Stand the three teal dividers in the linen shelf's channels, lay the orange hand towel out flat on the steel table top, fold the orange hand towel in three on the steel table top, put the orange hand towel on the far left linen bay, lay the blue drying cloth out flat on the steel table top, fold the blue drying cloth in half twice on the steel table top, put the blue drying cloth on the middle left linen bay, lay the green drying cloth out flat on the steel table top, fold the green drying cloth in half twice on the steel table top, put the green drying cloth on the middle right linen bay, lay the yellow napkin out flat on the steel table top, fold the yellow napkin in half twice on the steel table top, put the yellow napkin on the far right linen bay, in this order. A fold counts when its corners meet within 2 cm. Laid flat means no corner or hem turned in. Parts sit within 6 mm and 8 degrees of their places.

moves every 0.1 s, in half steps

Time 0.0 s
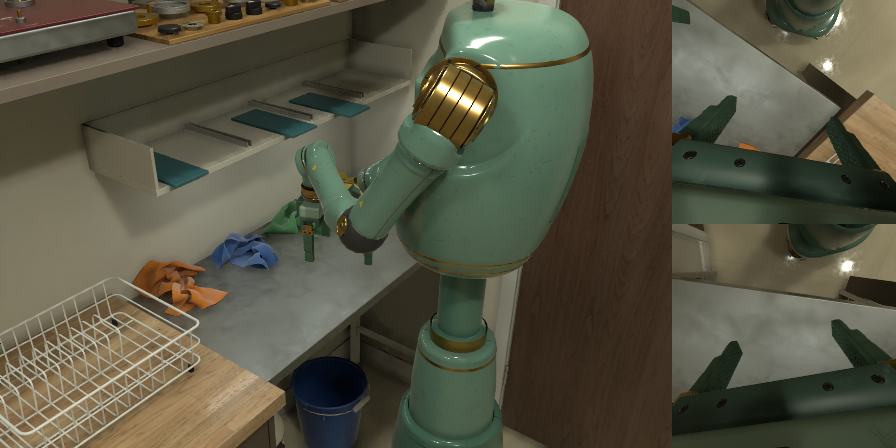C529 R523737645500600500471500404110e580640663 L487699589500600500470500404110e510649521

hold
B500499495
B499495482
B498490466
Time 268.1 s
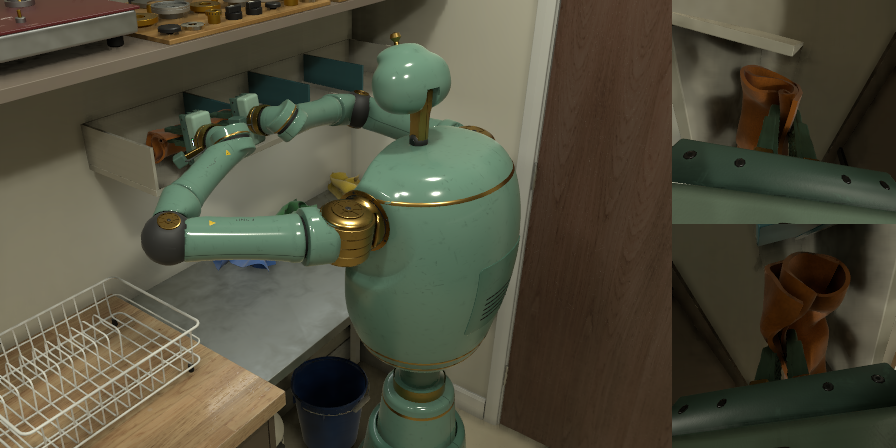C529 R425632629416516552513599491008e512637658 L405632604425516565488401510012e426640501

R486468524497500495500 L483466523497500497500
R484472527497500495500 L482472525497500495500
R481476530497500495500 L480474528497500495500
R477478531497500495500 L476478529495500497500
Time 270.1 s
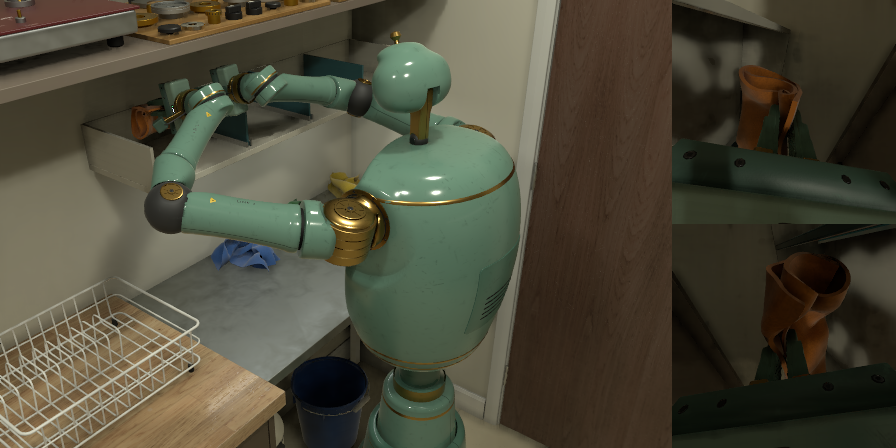C529 R415623642418524552520597487008e513631657 L394622617427524564482403516012e425634514

R500500502
R493500506498500499500 L493498504
R484500510497500497500 L484498510497498497500
R475500515497502495500 L475502515497496495500
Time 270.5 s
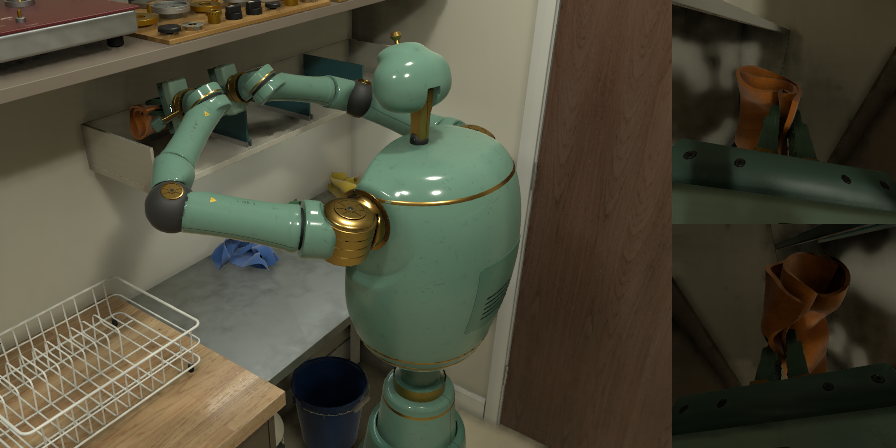C529 R413623643418525551521597486008e513631657 L392622618427525563481403516012e425634516

R471500518497502495500 L471502518497496495500
R471502516497502495500 L470502518495496495500
R473502515496502493500 L473504517494496493500
R478504512494502493500 L481506513494496493500
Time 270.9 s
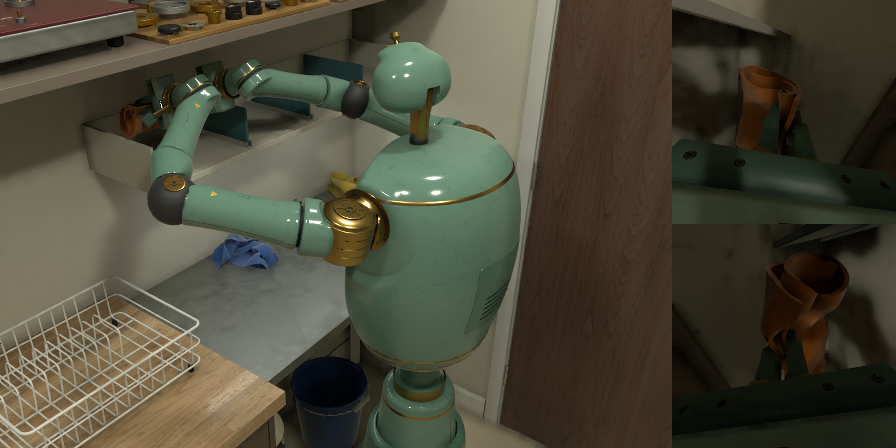C529 R406623647420530552526595484008e510630651 L385623622426530560476405519012e425633521

R487508507494502491500 L487508507494496493500
R495518503491502488500 L496516501491498488500
R500528500487502483500 L502526500487500483500
R501538498487500481500 L503534497485500481500e504488507
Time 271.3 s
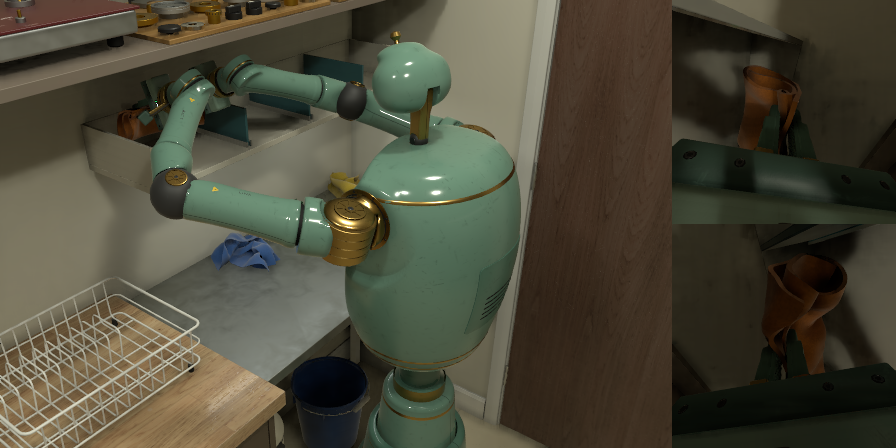C529 R404627648424541551534591477008e508630648 L384627623428540556468409525011e426632524

R503540497487500481500 L505540497485500483500
R508536492490500486500 L509536494489500488500
R514528488496500491500e504504507 L512528489494500491500
R521522484497500495500 L520522480497500495500
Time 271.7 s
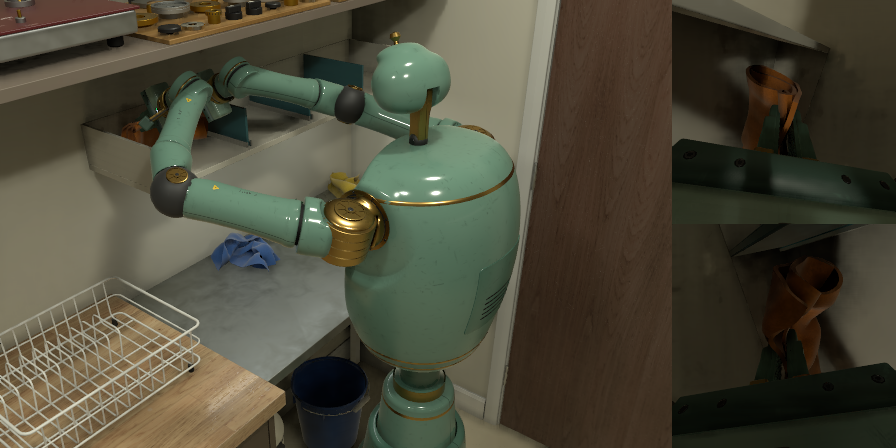C529 R405635647429551548542586471008e507631647 L385634622432550553461414531011e426631524

R526520481497500495500 L527520477497500495500
R528520478 L528522478
R524520479 L524524481497500497500
R520522482 L520524482500500498500
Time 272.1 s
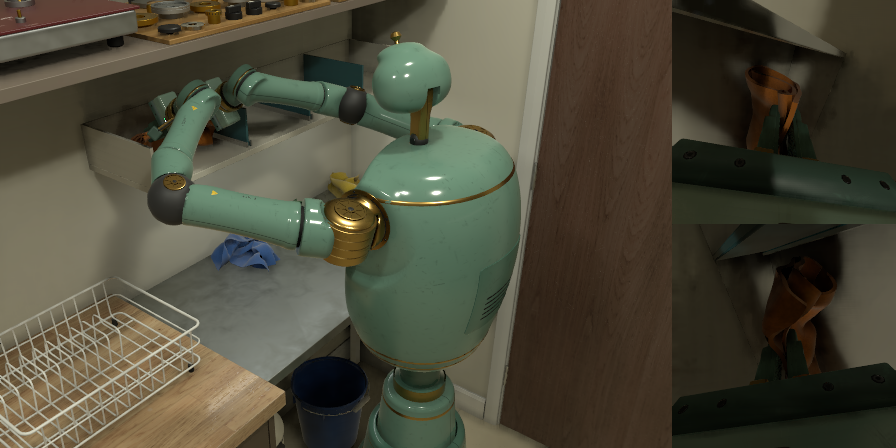C529 R411640642430553547544585470008e509634651 L391640617433553552458415533011e425633519

R520522482500500502500 L520522482500500502500
R520522482 L518520483501500504500
R521524484503500503500 L518520483503500503500
R519524487505502505500 L518522483505500505500
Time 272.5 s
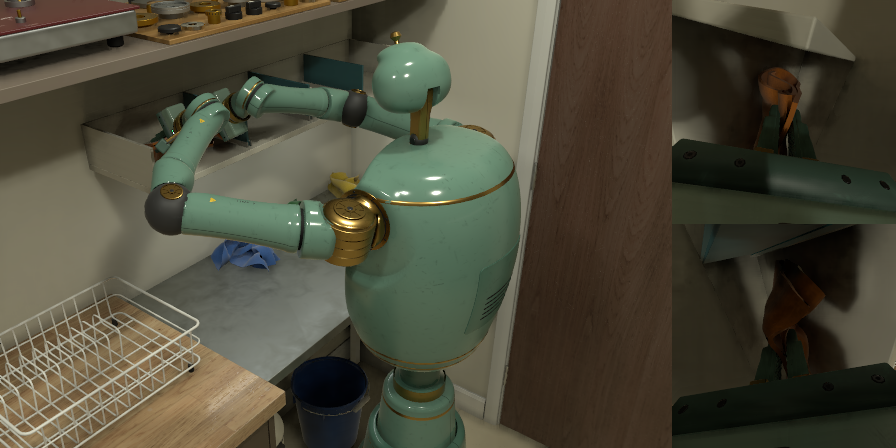C529 R415645639428551548542586471008e510637655 L394645613432550553460414531011e425635514

R517524487506502507500 L517522485506500507500
R515522486507500511500 L515520486509500510500
R513518486509500512500 L515520488509500512500
R514520488509500512500 L514518490509500512500
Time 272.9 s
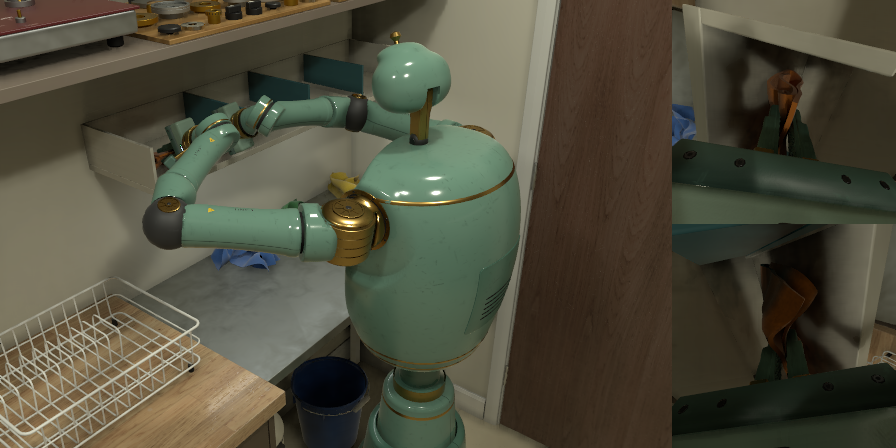C529 R418650636425543550535590476008e511641657 L398650611429542556467409526011e425640510

R512518491507500513500 L512518491509500510500
R511514493506500509500 L511514493506500509500
R507510494505500505500 L507510494506500507500
R505504497503500503500
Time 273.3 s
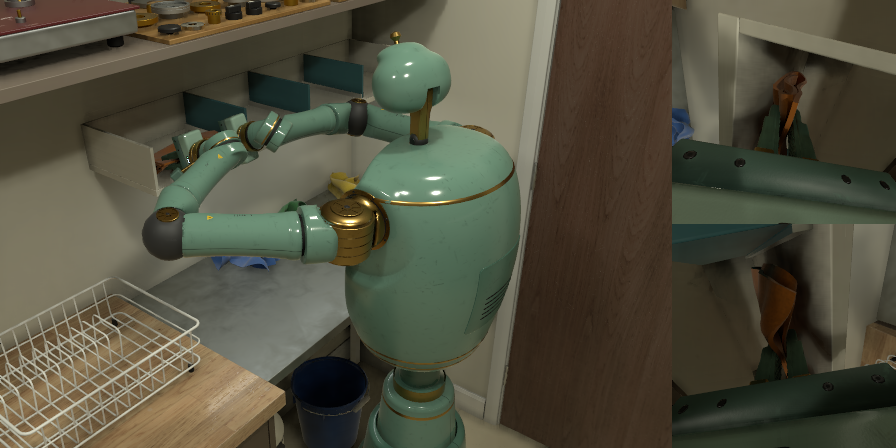C529 R420653634422535552529594480008e511644658 L400653609426535558473406521011e425644507

hold
L502498500
hold
R500498500500500502514 L502498500
R500496500500500502510
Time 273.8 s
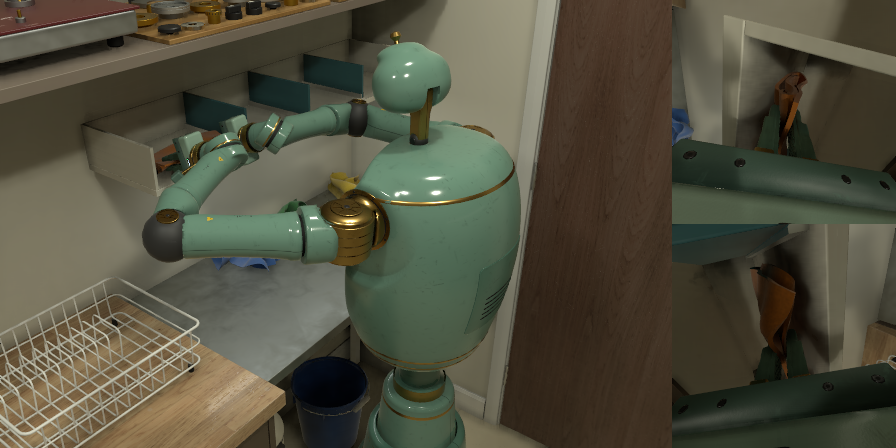C529 R420653634422534552528594481019e511644659 L400653609426534558473406521011e425644507

R500496500500500500517
R502494500
R502494500
hold
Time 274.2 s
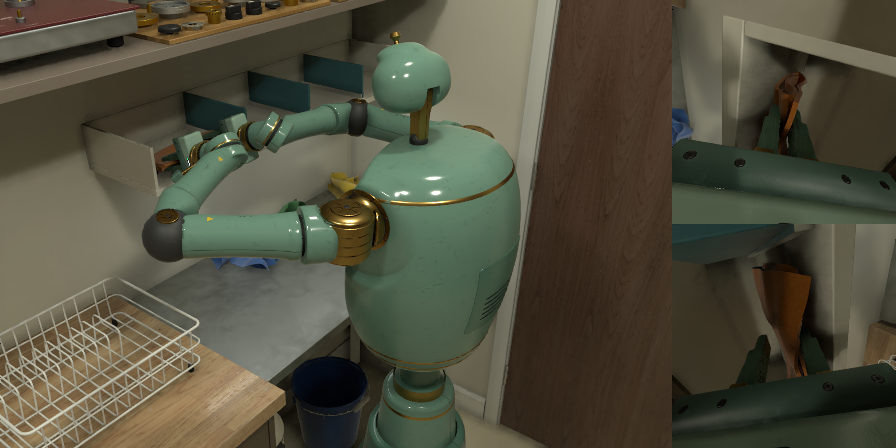C529 R420653634422534552528594481036e511644659 L400653609426534558473406521011e425644507

hold
hold
hold
R507498494
R514500490
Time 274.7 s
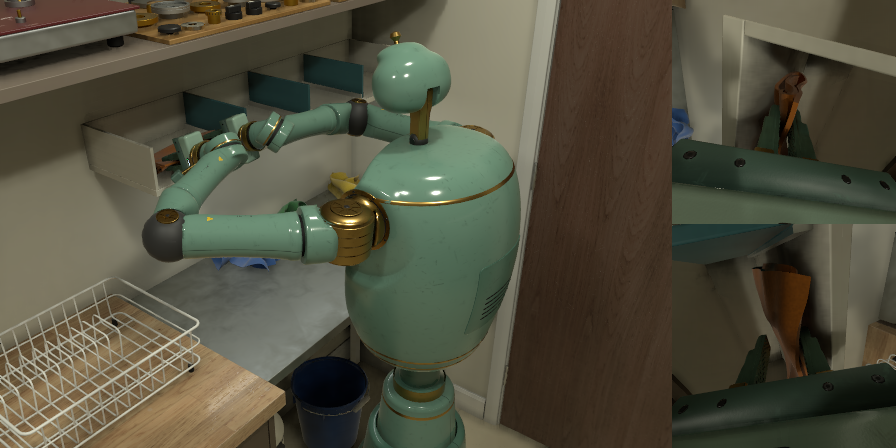C529 R421652634422534552529594481036e511644659 L400653609426534558473406521011e425644507

R521500484e500496500
R525500483e500494500
R528500480
R528500480
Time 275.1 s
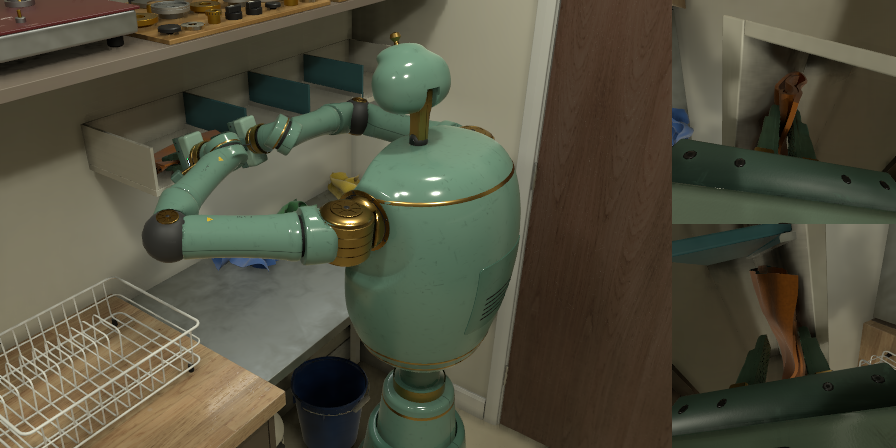C529 R426653630422534552528594481036e512644659 L400653609426534558473406521011e425644507

R525500485500500498500
R522500488497500497503
R520494491494498491500
R521488495493496487505
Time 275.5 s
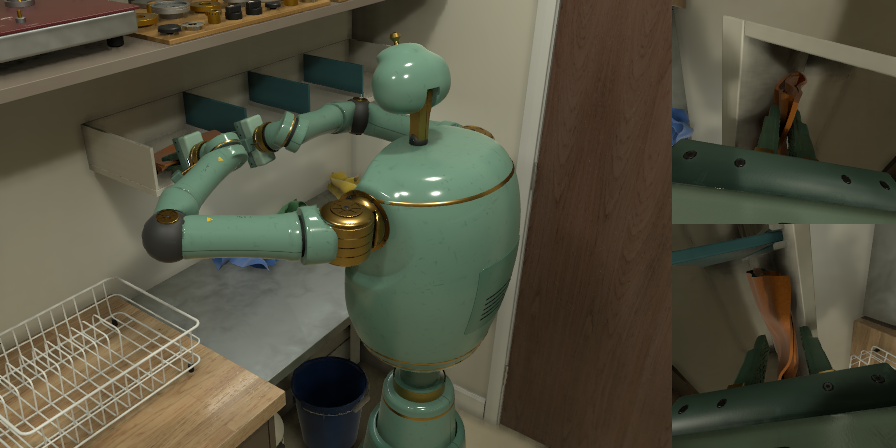C529 R431652628423539550533592479042e512643660 L400653609426534558473406521011e425644507

R522478498493496487500
R520474499493494487500
R517470502493496487500
R516472504493496487500
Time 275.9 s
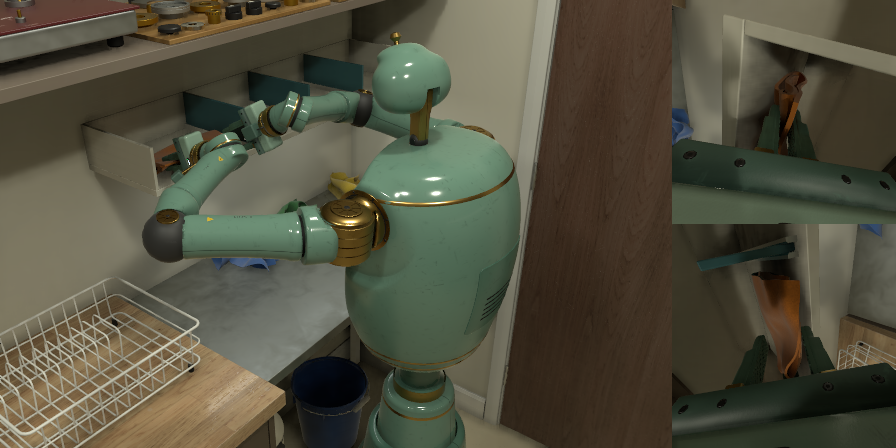C529 R435646628425549545542587475041e514639661 L400653609426534558473406521011e425644507

R512476505494496491500
R510480506497498495505
R505488503497500497500
hold
